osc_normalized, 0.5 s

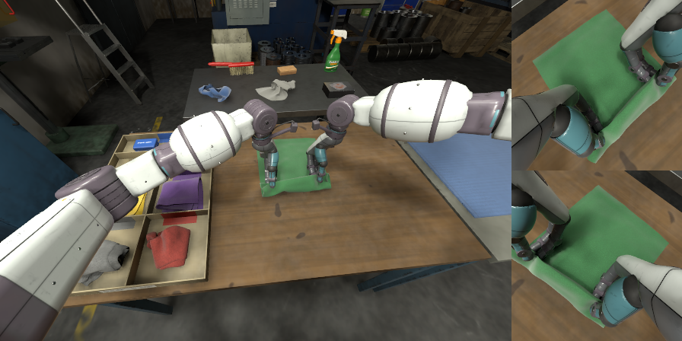R 618 -283 836, -67 0 -74, 73 17 -66, 1, tips 22 49 152, 29 70 154, 6 69 153. L 615 -108 835, -67 0 -74, -73 18 66, 3, tips 23 -46 153, 29 -70 154, 6 -68 153. Base. Head -6 50. Camera 205 -7 1408, 63 -6 -77, -10 -100 0

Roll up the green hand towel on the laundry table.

[0.014, 0.001, -0.011, -0.003, 0.040, 0.000, 1.00, 0.000, 0.000, 0.000, 0.000, 0.000, 0.000, 0.000, 0.000, 0.000, 0.015, 0.001, -0.010, 0.002, 0.036, 0.005, 1.00, 0.005, -0.007, -0.001, -0.001, 0.006, -0.006, -0.002, 0.008, 0.000, 0.000, 0.000, 0.000, 0.000, 0.000]
